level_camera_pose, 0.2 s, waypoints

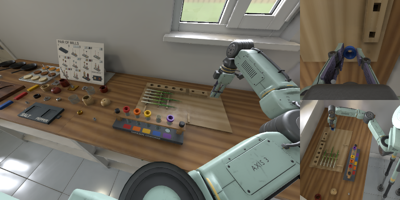R 388 406 468, 1 100 1, 25 -1 97, 30. Base. Camera 499, 0 71 71, 100 0 0
R597602367501600501525499597030 B500500500

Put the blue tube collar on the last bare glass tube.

R586598361500600500525500597025
